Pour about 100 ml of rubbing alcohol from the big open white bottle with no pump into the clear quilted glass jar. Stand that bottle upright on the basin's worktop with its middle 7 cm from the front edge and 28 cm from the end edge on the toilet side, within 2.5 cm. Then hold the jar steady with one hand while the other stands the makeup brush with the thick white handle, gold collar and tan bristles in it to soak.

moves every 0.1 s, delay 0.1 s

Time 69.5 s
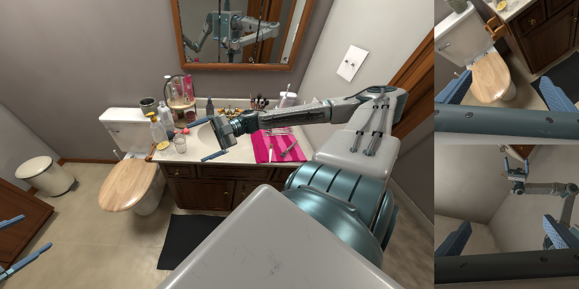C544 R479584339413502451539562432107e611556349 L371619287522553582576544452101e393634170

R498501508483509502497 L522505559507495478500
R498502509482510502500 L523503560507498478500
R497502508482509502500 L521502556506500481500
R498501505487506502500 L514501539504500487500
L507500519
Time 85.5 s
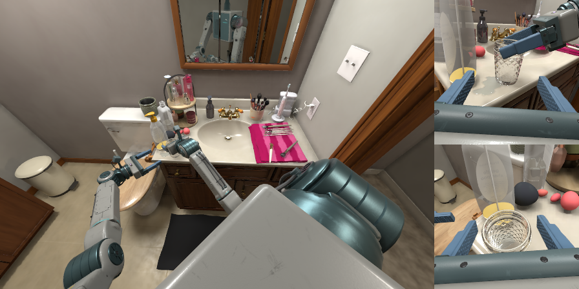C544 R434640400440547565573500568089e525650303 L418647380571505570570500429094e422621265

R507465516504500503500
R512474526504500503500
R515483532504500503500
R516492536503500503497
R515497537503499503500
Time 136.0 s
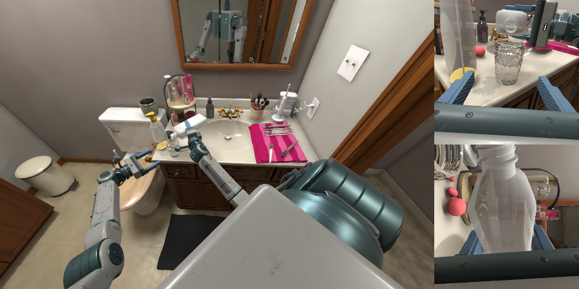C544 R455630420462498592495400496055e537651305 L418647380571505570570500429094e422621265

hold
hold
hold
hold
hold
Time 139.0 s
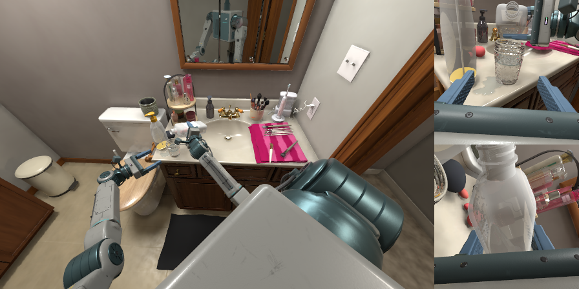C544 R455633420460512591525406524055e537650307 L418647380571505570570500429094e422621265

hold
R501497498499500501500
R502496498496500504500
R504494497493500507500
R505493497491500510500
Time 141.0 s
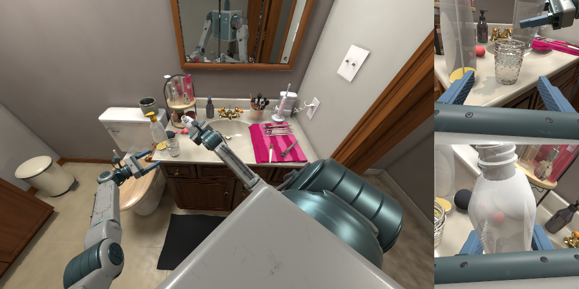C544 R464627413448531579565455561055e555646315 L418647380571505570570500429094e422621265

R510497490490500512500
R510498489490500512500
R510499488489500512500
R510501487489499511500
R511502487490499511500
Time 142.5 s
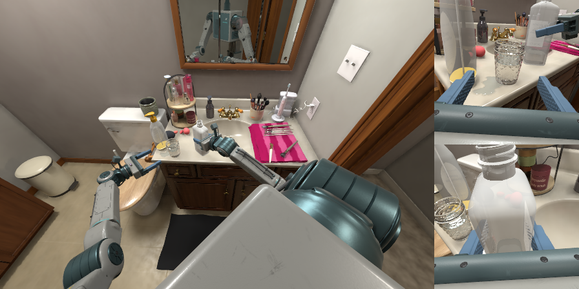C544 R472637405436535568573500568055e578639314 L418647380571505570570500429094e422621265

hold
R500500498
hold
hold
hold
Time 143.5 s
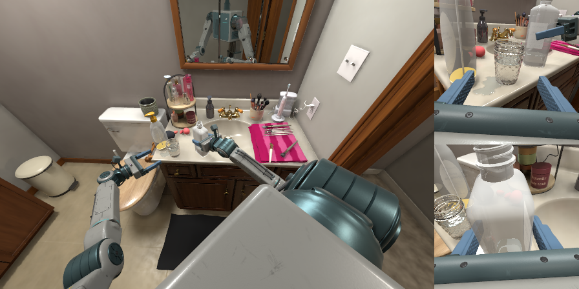C544 R472638405436535568573500568080e577640314 L418647380571505570570500429094e422621265

hold
hold
R500498498
hold
hold
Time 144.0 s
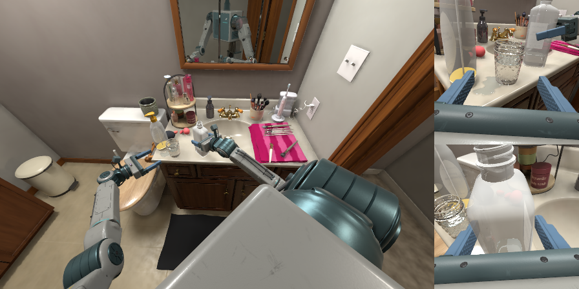C544 R472638405436535568573500568082e577640314 L418647380571505570570500429094e422621265

R504499494499500499500
R508500490498500498500
R514501483497500497500
R519501479496500496500
R522501476495500496500
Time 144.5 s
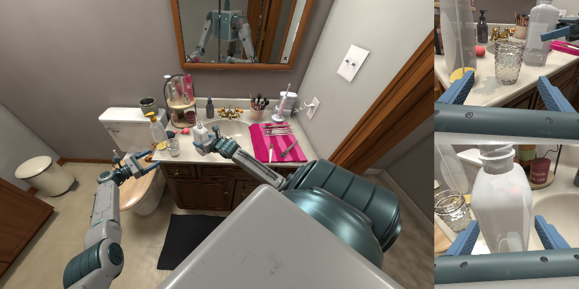C544 R475638401437538568573500568082e581638313 L418647380571505570570500429094e422621265

R522502476495500495497
R522502476495500495500
R521502476495500495500
R519501479496500496500
R515501483497500497500
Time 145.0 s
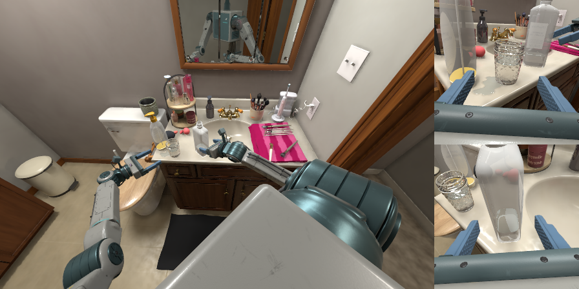C544 R485640392440547564573500568080e595630313 L418647380571505570570500429094e422621265

R509500490498500498500
hold
R501499498
hold
hold
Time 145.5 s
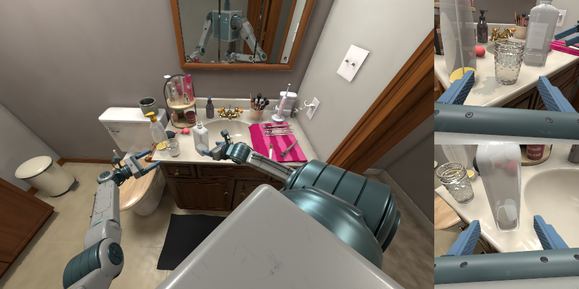C544 R488640389441550563573500568079e600625314 L418647380571505570570500429094e422621265

hold
hold
hold
R500499499 L500496499
Re497500496 L500494499e498493502
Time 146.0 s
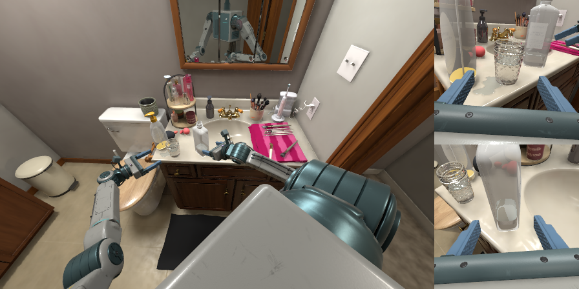C544 R488640389441550563573500568079e600625314 L418647380571505570570500429094e422621265

Re496499494 L500491498e498490502
R501499498e495497491 L500488498e498486501
Re495496490 L500485498e498484501
Re494494489 L500483498e499482501
Re492493488 L500480498e499480501
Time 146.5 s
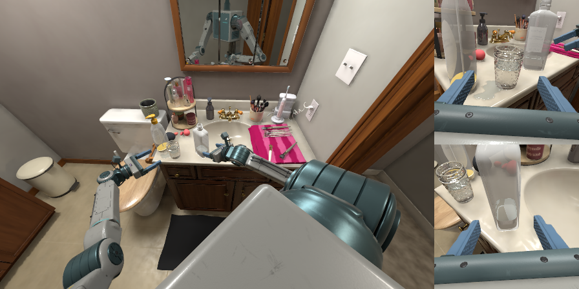C545 R493643384441550564574500568079e605627306 L423646376571505570570500429094e427621260

R500499499e491492486 L500478498e499477501
Re490491485 L500476498e498475502
Re490489484 L500474499e498473502
Re489488484 L500473499e498472502
Re489487485 L500472499e499472501
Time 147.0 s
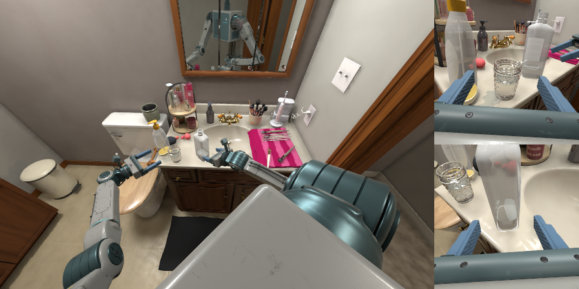C545 R488653389442550564574500567079e596632304 L418647381572505569569500428094e421621266

Re489486485 L501471498e500473501
Re489485486 L501470498e500473501
Re489485486 L501469498e500473501
Re488484487 L500469498e499472501
Re488484488 L500470498e499471501
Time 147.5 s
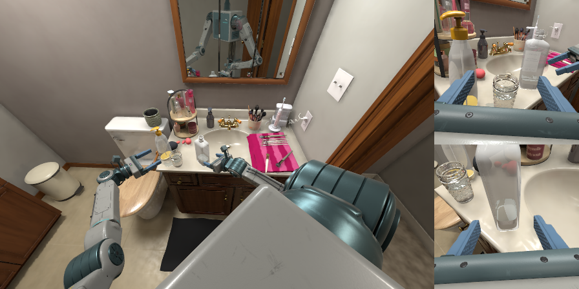C545 R492664387442550564574500567079e596637297 L422646379572505570570500428094e425622263

Re488483488 L500470498e498471501
Re488482489 L500471498e498471502
Re488482490 L500472498e498470502
Re488481491 L500474498e497469502
R500498498e488482492 L500476499e496469503
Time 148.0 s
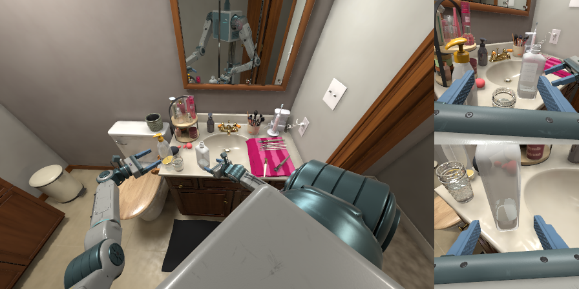C545 R493676387441550563573500569079e595641293 L424646378571505571571500429094e429622262

Re489483493 L500478499e497473502
Re490486495 L500480498e498477502
Re492488496 L500482498e498482501
R500497499e493490498 L500485498e498485501
Re494493498 L500487498e498487501
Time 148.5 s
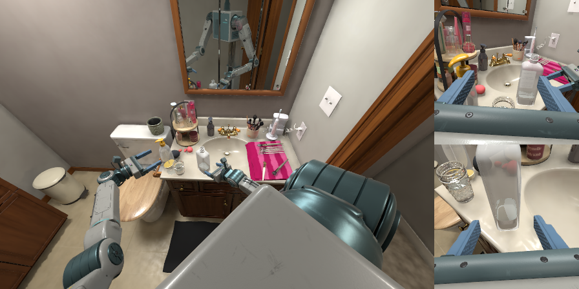C545 R491686387442550564574500567079e586644288 L421648379572505569570500428094e423622264

L500490498e498490501
L500493498
hold
hold
R502498497501498497500
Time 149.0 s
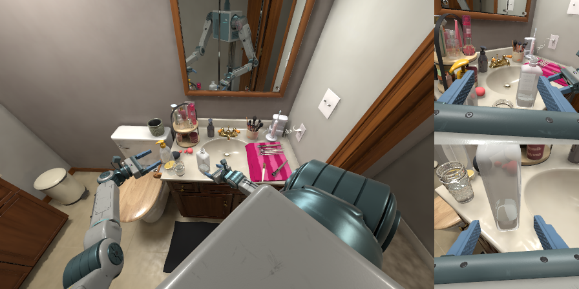C545 R491687389441550564574500568079e585643289 L421647380572505570570500428094e424620265

R505498494501496494496
R509499490502492489500
R512499488503490486494
R514500487504488484500
R515501487504488484500
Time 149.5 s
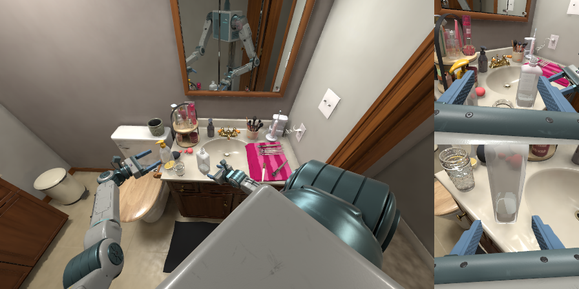C545 R494687386443556560567489574073e588642290 L421647380572505570570500428094e424620265

R516501488504488484500
R517502489504488483495
R519502488503487483500
R520503488503487483500
R521503489503488483500
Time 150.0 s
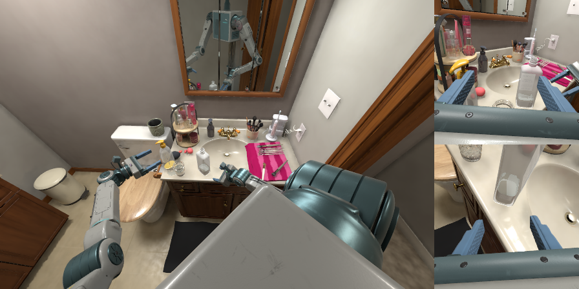C545 R501689381447566553547471583068e595637292 L421647380572505570570500428094e424620265

R520503490504488484495
R520502491504488484500
R521503491504488484500
R523503491504488483500
R525504492504488483496
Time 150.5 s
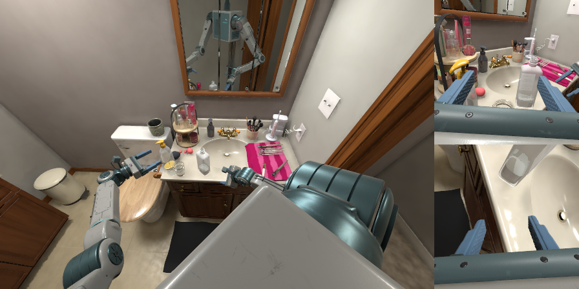C545 R510691377455575548523458588063e602632294 L421647380572505570570500428094e424620265

R526504494503487483500
R526504494503487483497
R525503495503488483500
R525503496504488483500
R526503496504488483500
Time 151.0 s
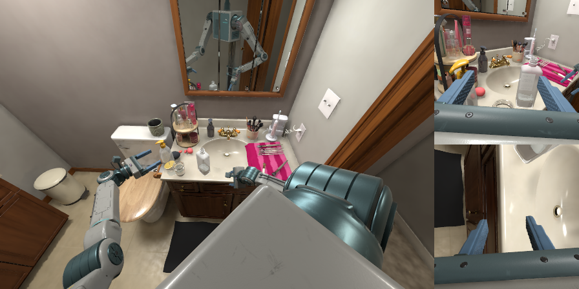C545 R520693375467583545496451587056e608627296 L421647380572505570570500428094e423620265

R527503496504488484497
R528503496504488484500
R529504497504488483500
R529502498503488483500
R528501498503488483496
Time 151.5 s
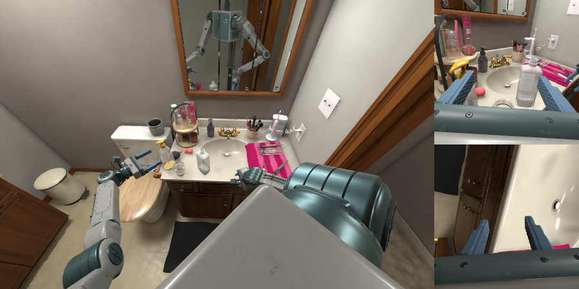C545 R532695374479587545468451581053e613622297 L421647380572505570570500428094e423620265

R529500499503488483500
R528500500504487483500
R528500500504487483500
R527501501504488484500
R527500502504488484500
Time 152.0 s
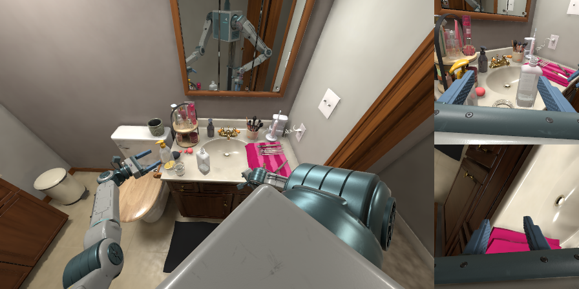C545 R544696375492588546442458570049e617616299 L421647380572505570570500428094e423620265

R527499503504488483496
R527498503504488483500
R527497504504488483494
R527497504504488483500
R526496504504488483500
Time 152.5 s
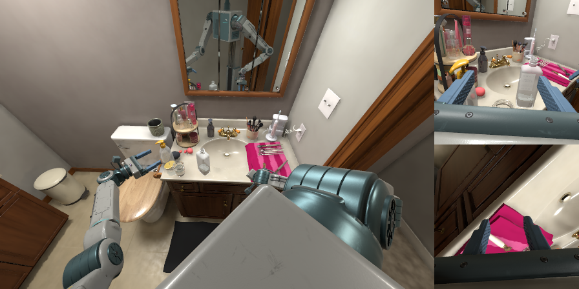C545 R555696376505586551422471556048e620613299 L421647380572505570570500428094e423620265

R525496504504488483500
R524496504504488483497
R523496504503488483500
R522495505503488484500
R518495505503489486500
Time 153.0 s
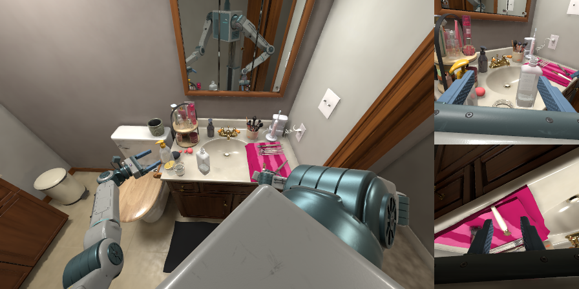C545 R566695379516581557409490540040e622609299 L420647380572505570570500428094e423620265

R514496504503492489500
R508498501
R504498500501498497500
hold
hold
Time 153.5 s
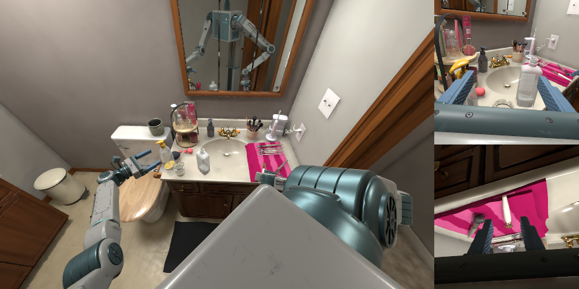C545 R570694380520577561405500531040e623608299 L420647380572505570570500428094e423620265

hold
R501501500
R501504502500500500497
R502508505
R503510507
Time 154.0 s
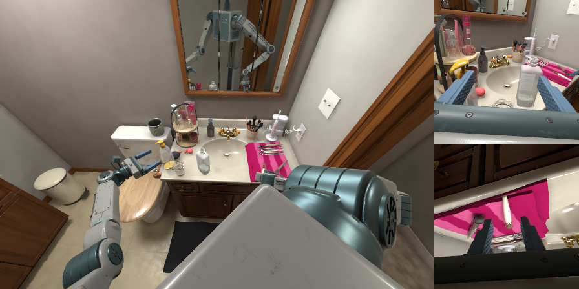C545 R571695381520577561405500531040e623609299 L420647380572505570570500428094e423620265

R504512508
R504512509
R504512509501500500496
R505513510501500500495
R504512510
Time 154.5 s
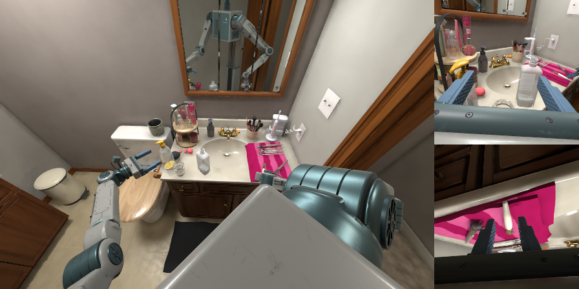C545 R572701385520577561405500531032e620613298 L420647380572505570570500428094e423620265

R504512510
R503510508
R502508506
R501504503
R500501501500500500497
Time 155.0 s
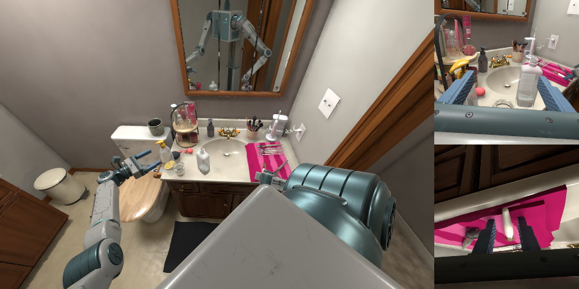C545 R574706389520576561405500531032e616618298 L420647380572505570570500428094e423620265

hold
hold
R501498499500500500508
hold
hold
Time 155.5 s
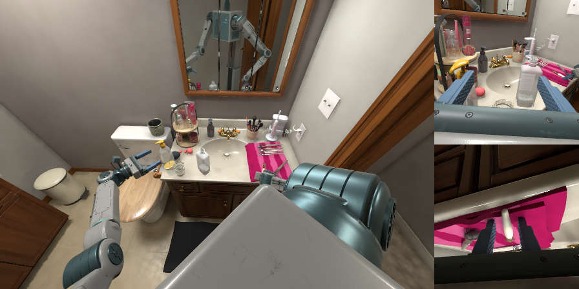C545 R574706389520577561405500531032e615618298 L420647380572505570570500428094e423620265

hold
hold
hold
hold
R500499499500500500496
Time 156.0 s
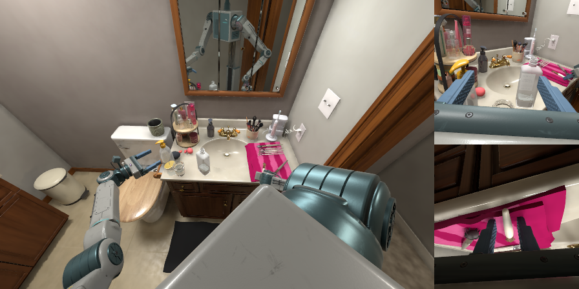C545 R574706389520577561405500531030e616618298 L420647380572505570570500428094e423620265

hold
hold
hold
R500498499500500500496
hold
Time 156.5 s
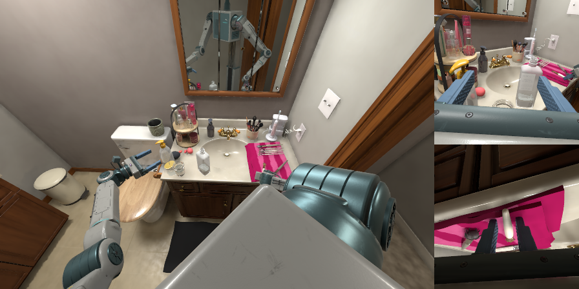C545 R574706389520577561405500531022e616618298 L421647380572505570570500428094e423620265

R500498499500500500496
hold
R500499499500500500496
hold
R499499499500500500496
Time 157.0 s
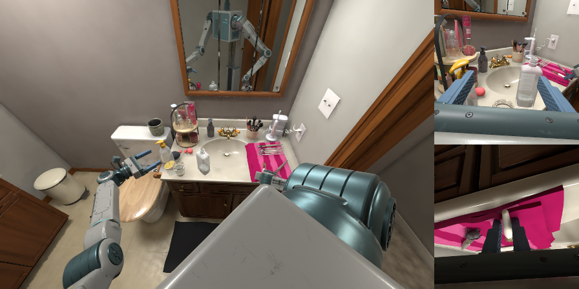C545 R574706389520577561405501531014e616618298 L420647380572505570570500428094e423620265

hold
R500498498500500500497
hold
hold
hold
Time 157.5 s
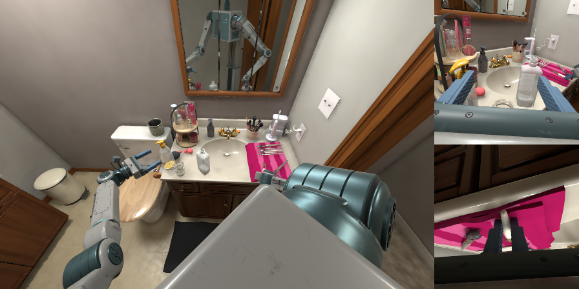C545 R574706389520577561405501531011e616618298 L420647380572505570570500428094e423620265

R500492499
R500483499
R498472498500501501500
R496464496500502502500
R490461493500504504500
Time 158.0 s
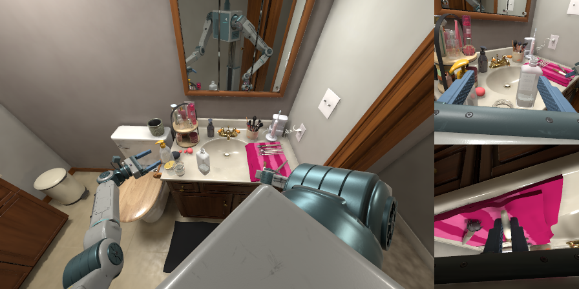C545 R574701389520577561405500531011e618614300 L420647380572505570570500428094e423620265

R484462491499505506500
R478465489499506508500
R474468489498507508500
R471470488498508509500
R470472489498509510500
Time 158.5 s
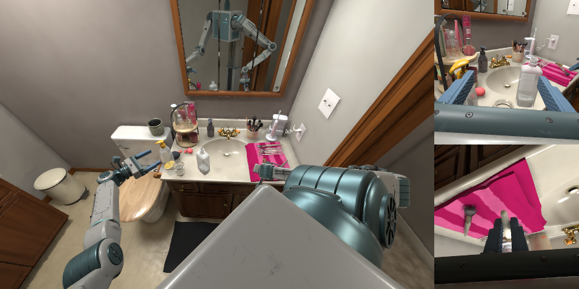C545 R566686386517580558408492539011e624601309 L420647380572505570570500428094e423620265

R469474489497511512500
R468476489497512514500
R467478489497513515500
R466479489497514515500
R464479489497514515500
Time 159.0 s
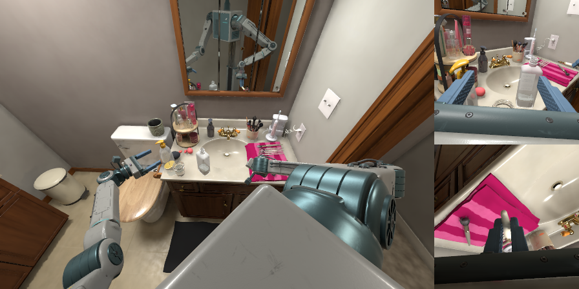C545 R552676381511585552419477554011e623599314 L420647380572505570570500428094e423620265

R463479489496514516500
R463480489497513516500
R463481489497513516500
R462483489497514516500
R462483490497514516500
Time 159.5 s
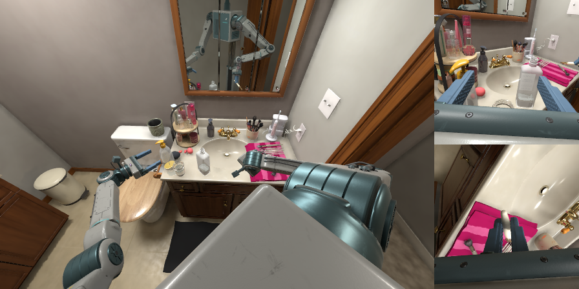C545 R537668377501588547439464570011e619604315 L421647380572505570570500428094e423620265

R461484491497514516500
R461485492496513515500
R461486492496513515500
R461486493497514516500
R462487494497514516500
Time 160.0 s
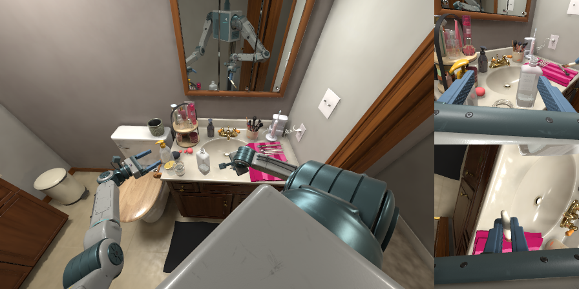C545 R520662374490590543464457582011e609618313 L421647380572505570570500428094e423620265

R461486494497514516500
R461486494497513516500
R460487494497514516500
R460487495497514515500
R460487495497514515500
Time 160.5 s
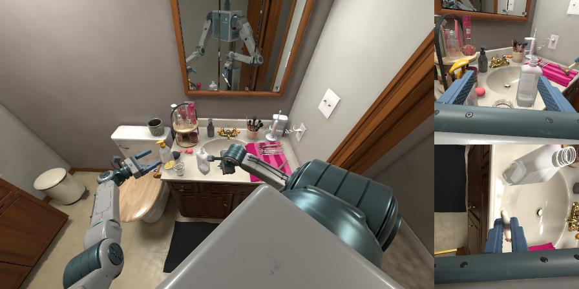C545 R504658372478588542492455589011e595632309 L421647380572505570570500428094e424620265

R459487495497513516500
R459488495497513516500
R458488495497514516500
R459488496497514516500
R459488498497514516500
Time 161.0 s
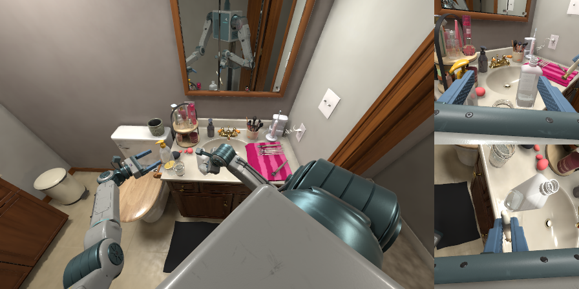C545 R487653371467584544520461590011e575645302 L421647380572505570570500428094e424620265

R459489501497514516500
R461490503497514515500
R464491505497514515500
R466492508497513515500
R468495511497513516500
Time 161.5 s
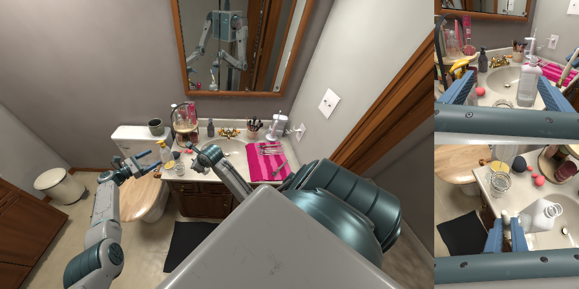C545 R470649372458577548546473585011e555651296 L421647381572505570570500428094e424620265

R468496515497512515500
R468498519498511513500
R467498524498509511500
R466499526498508509500
R467499528498508508500
